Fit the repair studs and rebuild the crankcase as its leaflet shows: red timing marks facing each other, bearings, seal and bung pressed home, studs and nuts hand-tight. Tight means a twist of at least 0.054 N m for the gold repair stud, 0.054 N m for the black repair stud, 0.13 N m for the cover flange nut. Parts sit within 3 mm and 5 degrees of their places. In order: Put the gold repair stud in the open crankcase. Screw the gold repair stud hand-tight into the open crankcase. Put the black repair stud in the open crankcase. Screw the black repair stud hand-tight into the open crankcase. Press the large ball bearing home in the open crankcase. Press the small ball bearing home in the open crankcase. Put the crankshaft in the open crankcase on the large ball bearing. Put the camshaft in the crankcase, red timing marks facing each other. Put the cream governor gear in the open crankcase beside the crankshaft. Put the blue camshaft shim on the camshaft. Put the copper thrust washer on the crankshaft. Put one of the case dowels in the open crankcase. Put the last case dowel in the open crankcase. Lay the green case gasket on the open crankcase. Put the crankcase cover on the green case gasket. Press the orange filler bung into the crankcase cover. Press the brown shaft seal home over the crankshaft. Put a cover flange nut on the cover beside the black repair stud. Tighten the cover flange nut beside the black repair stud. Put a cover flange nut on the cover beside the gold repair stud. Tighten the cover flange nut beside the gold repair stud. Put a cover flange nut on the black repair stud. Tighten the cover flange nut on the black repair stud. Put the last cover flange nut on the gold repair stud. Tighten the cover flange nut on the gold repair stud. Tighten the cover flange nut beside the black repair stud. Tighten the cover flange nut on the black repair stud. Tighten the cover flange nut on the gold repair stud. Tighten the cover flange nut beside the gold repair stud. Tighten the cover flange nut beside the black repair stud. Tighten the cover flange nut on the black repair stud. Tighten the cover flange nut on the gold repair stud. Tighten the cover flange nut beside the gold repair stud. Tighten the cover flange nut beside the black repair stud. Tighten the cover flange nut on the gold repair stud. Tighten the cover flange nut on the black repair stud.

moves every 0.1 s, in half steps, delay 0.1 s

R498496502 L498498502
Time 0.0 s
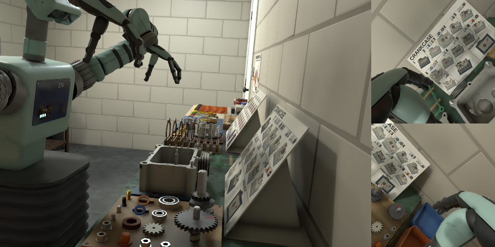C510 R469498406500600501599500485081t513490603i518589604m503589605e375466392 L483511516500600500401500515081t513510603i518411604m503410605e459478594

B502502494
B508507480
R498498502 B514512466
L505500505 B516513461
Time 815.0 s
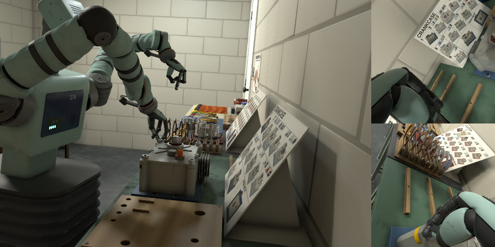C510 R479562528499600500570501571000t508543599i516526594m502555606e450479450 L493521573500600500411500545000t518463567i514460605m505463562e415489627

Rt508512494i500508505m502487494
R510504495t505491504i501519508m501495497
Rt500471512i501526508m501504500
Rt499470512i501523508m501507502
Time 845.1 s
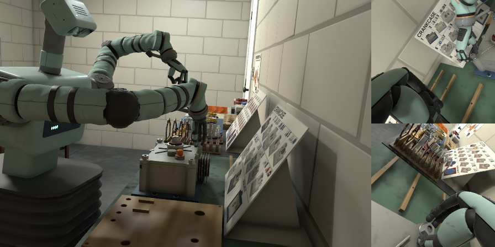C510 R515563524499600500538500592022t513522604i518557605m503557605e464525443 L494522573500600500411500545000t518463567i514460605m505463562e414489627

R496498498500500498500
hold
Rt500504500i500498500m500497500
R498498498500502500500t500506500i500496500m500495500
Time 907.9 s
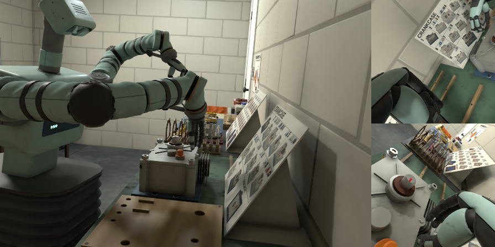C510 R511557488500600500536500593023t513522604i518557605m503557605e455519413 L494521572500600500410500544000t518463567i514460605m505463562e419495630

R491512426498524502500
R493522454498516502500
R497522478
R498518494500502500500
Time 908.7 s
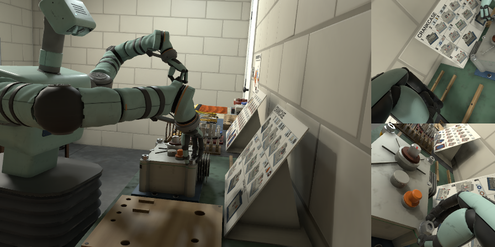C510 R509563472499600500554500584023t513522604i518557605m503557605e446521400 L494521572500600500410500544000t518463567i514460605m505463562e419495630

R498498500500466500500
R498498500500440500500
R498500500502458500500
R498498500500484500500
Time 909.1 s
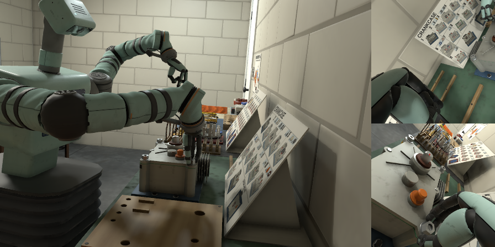C510 R509563472499600500530500595023t513522604i518557605m503557605e449524402 L494521572500600500410500544000t518463567i514460605m505463562e419495630

hold
hold
hold
hold
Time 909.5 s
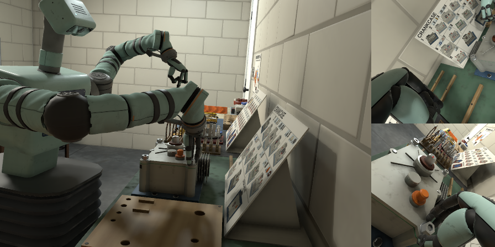C510 R509563472499600500526500596022t513522604i518557605m503557605e449525403 L494521572500600500410500544000t518463567i514460605m505463562e419495630

R498498498500504500500t500504500i500495500m500496500
R498498500500512500500
R498498500500548500500i500495500m500495500
R498498498500588498500t500503500i500495500m500495500
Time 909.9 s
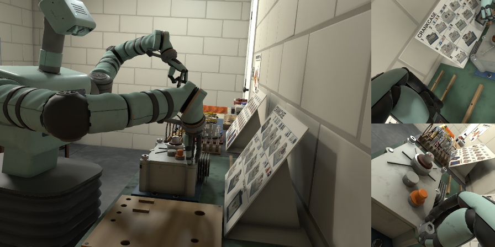C510 R510563472499600500536501593016t513525604i518553605m503554605e449524403 L494521572500600500410500544000t518463567i514460605m505463562e419495630

R496498498500606498500t500503500i499495500m500495500
R496498500500602500500i499495500m500496500
R498498500502564498500t500504500m500500499
R500500498502522498500t500504500i500498499
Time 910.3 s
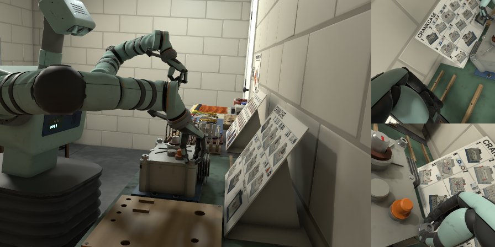C510 R510563473499600500588501547011t513527604i518550606m503551606e446513401 L494521573500600500410500544000t518463567i514460605m505463562e419495630

Rt500505500
Rt501514495i499489496m501493498
R498498496t503526487i498480491m501488496
Rt505534479i497473486m501485493
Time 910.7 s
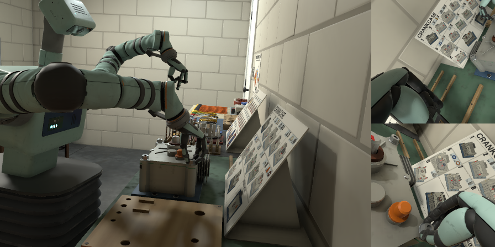C510 R509563473500600501590500543006t513530604i518548605m503551605e446511401 L494521572500600500410500545000t518463567i514460605m505463562e419495630

Rt504531482i497477488m501487494
Rt503525485i497481489
Rt504508495i499493496m500497499
Rt501490507i501505502m500507505
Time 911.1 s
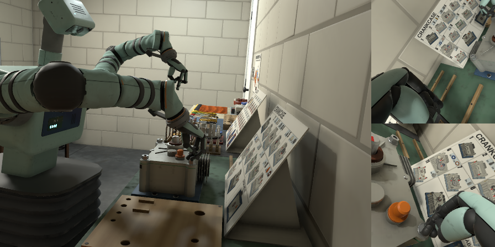C510 R510563472500600500590500543000t513559589i516529597m504535596e446511401 L494521572500600500410500545000t518463567i514460605m505463562e419495630

R496500500t498474513i502519508m499515508
Rt498468513i503524508m499518508
Rt501470510i502523507m500518507
Ri500517504m501512504
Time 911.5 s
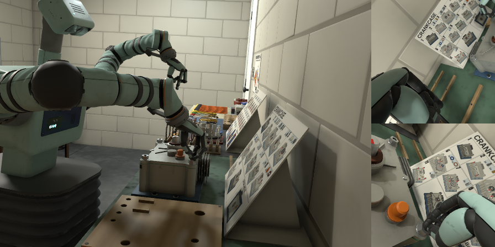C510 R509561472501600501590499543000t511536601i519546603m503548603e446511401 L494521572500600500410500544000t518463567i514460605m505463562e419495630

Ri499510502m501506501
Ri498503500m500502500
R494494498500490500500i499499500
R490492499500466500500
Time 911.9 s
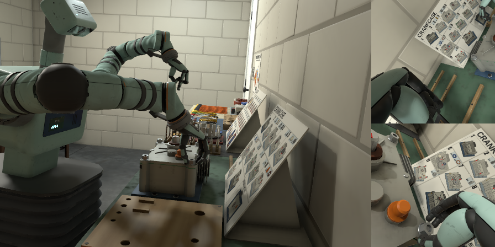C510 R510563472499600501590500544023t513522604i518558605m503557605e446512401 L495522572500600500410500544000t518463567i514460605m505463562e419495630

R492496497500446500500
R498498496500438500500
R500500498502446500500
R500500500502472500500
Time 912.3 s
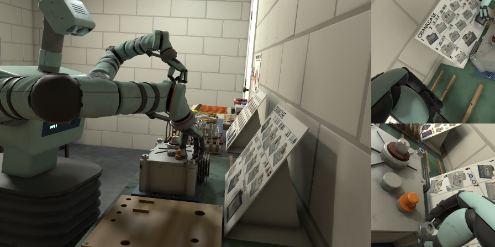C510 R509563472499600500566501575023t513522604i518556606m503557605e446516399 L494521572500600500410500544000t518463567i514460605m505463562e419495630

R498498500500492500500
hold
hold
R496498498
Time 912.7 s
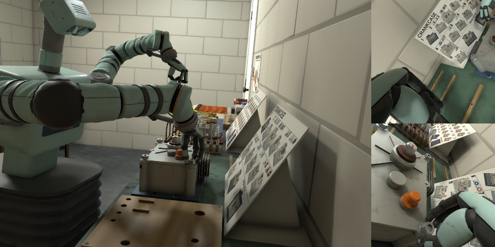C510 R509563472499600500560500580023t513522604i518556606m503557605e446518400 L494521572500600500410500544000t518463567i514460605m505463562e419495630

R498498498500498500500i500501500
R498498498500478500500
R498498498500452500500
R498498496500438500500
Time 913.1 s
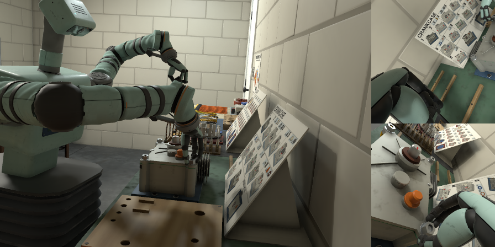C510 R509563472499600500550500587023t513522604i518557606m503557605e447520400 L494521572500600500410500544000t518463567i514460605m505463562e419495630

R498498498500436500500
R498498500500458498500
R498498500500484498500
hold
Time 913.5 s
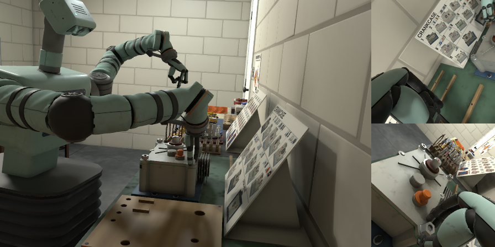C510 R509563472500600500514500599023t513522604i518557605m503557605e450525405 L495521572500600500410500544000t518463567i514460605m505463562e419495630

hold
R496498498500502500500i500498500m500499500
R496498498500510500500t500504500i500494500m500495500
R498498500500540500500e487480481
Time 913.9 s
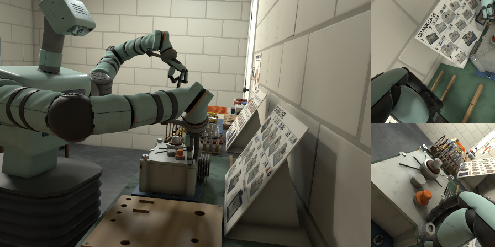C510 R509563472499600500515500599022t513522604i518557605m503557605e451525405 L494521572500600500410500544000t518463567i514460605m505463562e419495630

R498498500500572500500i500494500m500495500
R496498498500586500500t500503501i500494500m500495500
R496498498500584500500m500495500
R498498498502552500500t500504500i500499499m500500499
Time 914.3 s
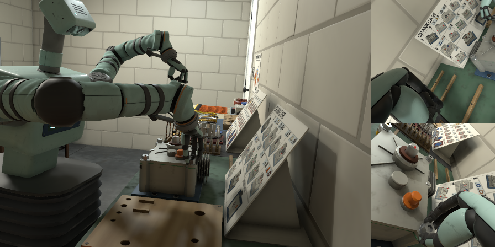C510 R509563472499600500563501577013t513525605i518550606m503552606e446518400 L494521572500600500410500544000t518463567i514460605m505463562e419495630

R498500496502518498500t500506499
Rt501516495i499488496m501493497
Rt503528487i498479491m501487495
Rt505535479i497472486m501483493
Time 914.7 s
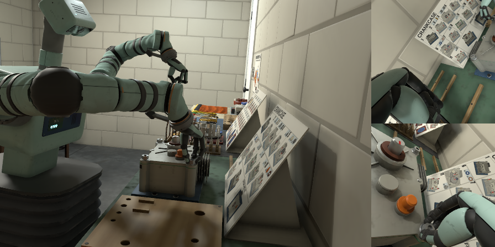C510 R509563473500600501574499567005t514532604i518548605m503551605e445513400 L494521572500600500410500544000t518463567i514460605m505463562e419495630

hold
Rt502525484i497481489m501487493
R504510494t504506495i499494496m501496498
R500498496t502484510i501509504m500508505
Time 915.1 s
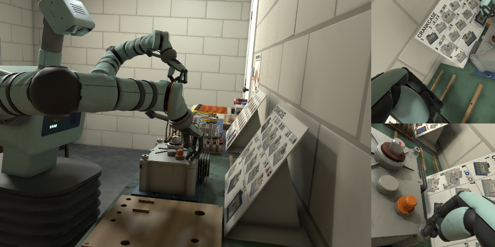C510 R509563472500600501574499567000t513561588i516529597m504536596e445513400 L494521573500600500410500545000t518463567i514460605m505463562e419495630

Rt500468516i502523508m499518509
R494498502500500500500t501464515i502525508m499519508
Ri501522507m500515506
Ri500516504m500510503
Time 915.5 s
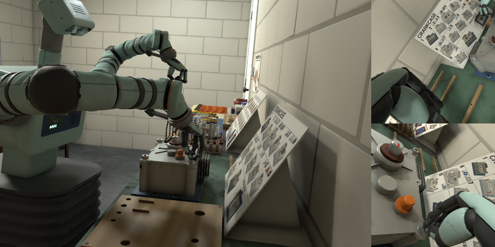C510 R509561472500600501574499567000t509536601i518545602m503550603e445512399 L494521572500600500410500544000t518463567i514460605m505463562e419495630

R502510500t502491501i500515503m501509503
Rt500497500i499516503m501509503
R502512500498472502500i499517503m501509503
R504516502498430502500i499516504m500507503
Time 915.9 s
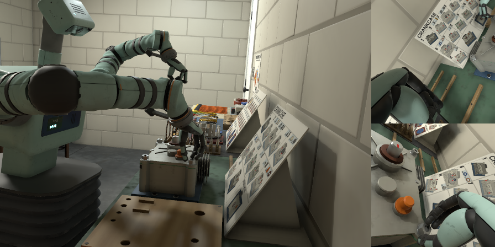C510 R509561472500600501572500569019t513522604i517550603m504557605e445513399 L494521572500600500410500544000t518463567i514460605m505463562e419495630

R504516504500432500500i500517504m500499500
R502516502500466500500i500519504m500497499
Ri501499500m500496499
R494494500i501492499
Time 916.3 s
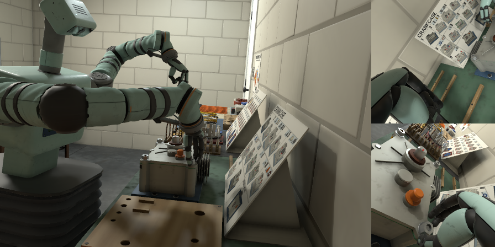C510 R510564472499600500543500590028t512522604i517567607m504558605e448520402 L495522572500600500410500544000t518463567i514460605m505463562e419495630

Ri501490499
hold
R498500498500498500500i500496499
R500500498500490500500
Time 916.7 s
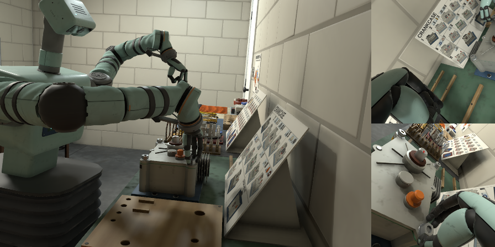C510 R510563473500600500543500591023t512522604i518558606m504557605e448520402 L494521572500600500410500544000t518463567i514460605m505463562e419495630

R498498498500486500500i500499500
R498498498500490500500
hold
hold
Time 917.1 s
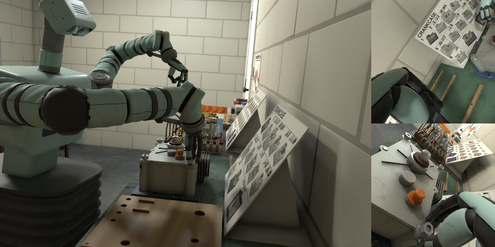C510 R510563473499600500535500594022t512522604i518557605m504557605e449521402 L494521572500600500410500544000t518463567i514460605m505463562e419495630

hold
R498498498500502500500t500502500i500496500m500497500
R498498500500510500500t500504500i500495500m500495500
R498500500500544500500i500494500m500495500
R498500500500580500500t500504500i500494500m500495500
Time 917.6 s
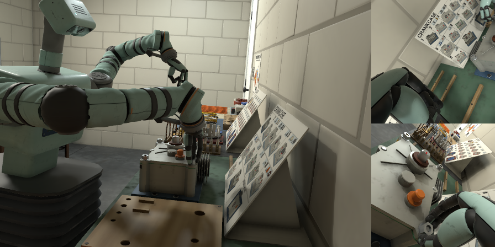C510 R510563473499600500539500592018t512523604i518554606m504554605e448521402 L494521572500600500410500544000t518463567i514460605m505463562e419495630

R498500498500598500500t500504500i500495500m500495500
R498500500500594500500t501504500
R498498500500558498500t501505500m500499500
R500500498500520498500t500506500
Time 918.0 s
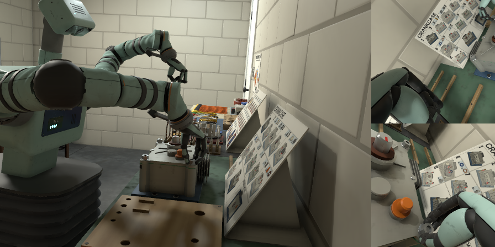C510 R510563473499600500587501549013t512524605i518549606m504550606e446509402 L494521572500600500410500544000t518463567i514460605m505463562e419495630

Rt501509498i499495498m500495498
Rt503524491i499486494m500490496
R500498498500500500500t503529487i499482492m500488495
Rt501522491i499489495m500493496
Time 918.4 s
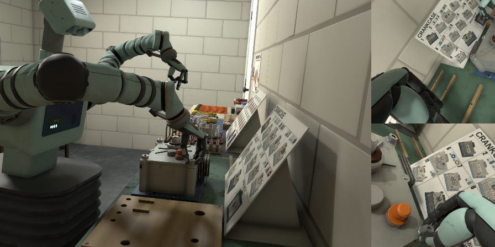C510 R510563473500600500591500541011t513525605i518547605m503550606e447507403 L494521572500600500410500544000t518463567i514460605m505463562e419495630

R498494498t500508497i500500498m500501498
Rt499498499i502508500m501506499
Rt499497500i501509500m501506499
Ri501509501
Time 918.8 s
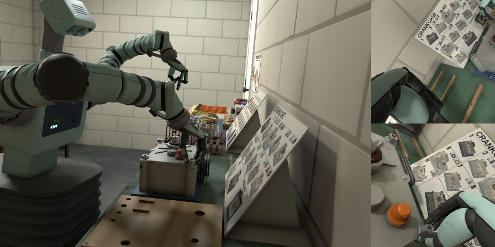C510 R510563473499600501591500541013t514525604i517549605m503552605e446507403 L494521572500600500410500544000t518463567i514460605m505463562e419495630

Rt499498500
Ri500501500
hold
hold
Ri500499500
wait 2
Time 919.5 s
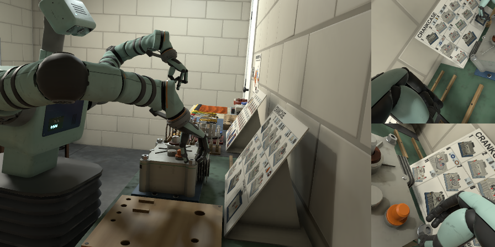C510 R510563473500600500591500541022t513522604i518557605m504557605e446507403 L494521572500600500410500544000t518463567i514460605m505463562e419495630

R494498498500476500500
R494500496500450500500
R496500496500442500500
R496500498502446500500
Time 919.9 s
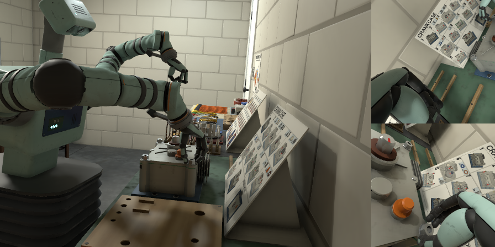C510 R509563473499600500579501562022t513522604i518557605m504557605e446510401 L494521572500600500410500544000t518463567i514460605m505463562e419495630

R498500498502466500500
hold
hold
hold
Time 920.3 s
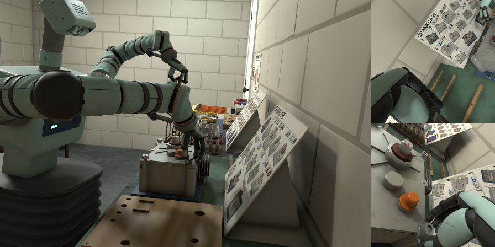C510 R510563473499600501564500577022t513522604i518557605m504557605e446515400 L494521572500600500410500544000t518463567i514460605m505463562e419495630

R496498498500464500500
R496496498500432500500
R498496500502452500500
R498498500500484500500
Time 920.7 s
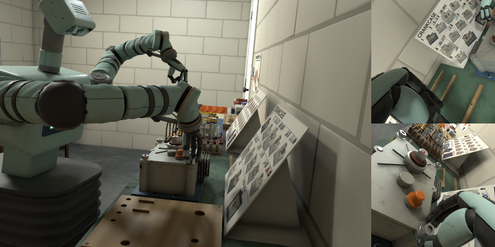C510 R509563473499600500539500592022t513522604i518557605m504557605e448519401 L494521572500600500410500544000t518463567i514460605m505463562e419495630

hold
R496496498
Rt500502500i500497500m500498500
Rt500504500i500495500m500496500
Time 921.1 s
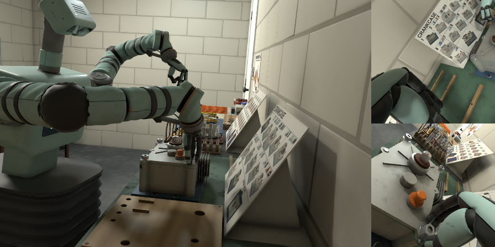C510 R509563473499600500536500593022t513522604i518556605m504557605e448520402 L494521573500600500410500544000t518463567i514460605m505463562e419495630

R498498496500510500500t500504500i500495500
R498498496500548500500t500504500i500495500m500496500
R498496496498588500500t500504500i500495500m500496500
R496498498500606500500t500504500i500500499m500496500
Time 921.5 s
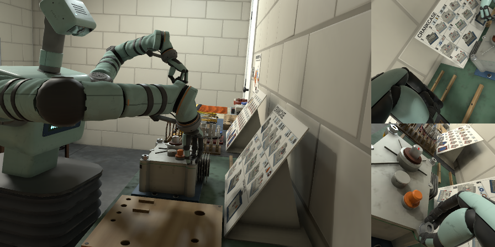C510 R510563472498600500559501581014t513526604i518552606m504552605e447517401 L495521572500600500410500544000t518463567i514460605m505463562e419495630

R496498500502602498500t500501500i500499500m499500500
R498498498500564498500t502515495i499489496m500494497
R500498496500524498500t504529486i498478491m500488495
Rt505533482i498476488m501487494
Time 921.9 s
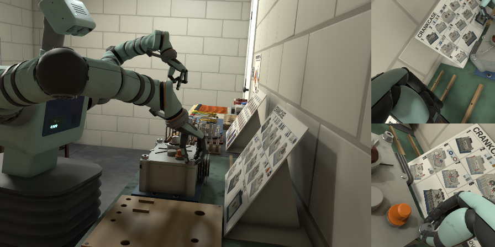C510 R509563473499600501594500535010t513529604i518550605m503552605e446505403 L494521573500600500410500544000t518463567i514460605m505463562e419495630

R498498496t503527486i498479490m501489495
Rt501522490i497483492m501492496
R500498496t499506498i499494498m500497499
Rt499498501i501500500m499500500
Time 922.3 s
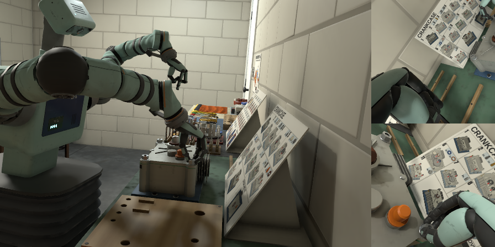C510 R509563473500600501594500534005t515532603i519549605m503551605e446505404 L494521573500600500410500544000t518463567i514460605m505463562e419495630

R498496494t499497501i501502500m500501500
Rt498498500i500502500m500502500
Rt499498500i500502500m500503500
Rt498495500i500505500m500505500
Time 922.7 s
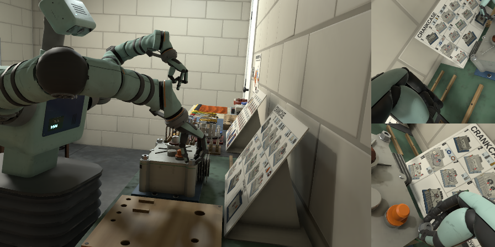C510 R509563472500600501594500534012t515528604i520552606m503553606e446505403 L494521572500600500410500544000t518463567i514460605m505463562e419495630

Rt498494500i499506499m500504500
Rt498493500i498506499
Rt499497501i498502500
R498498500500482500500i499499500m500499499
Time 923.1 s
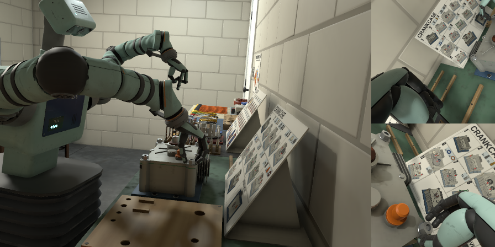C510 R510563472500600501594500534024t513521604i519558605m503557606e446504403 L494521572500600500410500544000t518463567i514460605m505463562e419495630

R494498502500448500500t500501500
R494498500500424500500m500499500
R498500498500416500500
R500500500502430500500
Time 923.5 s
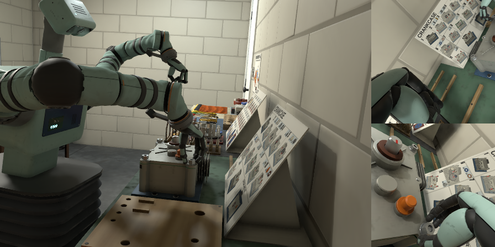C510 R509563472499600499572501569022t513522604i518557605m503556605e445509401 L494521572500600500410500544000t518463567i514460605m505463562e419495630

R498498500504464500500
hold
hold
hold
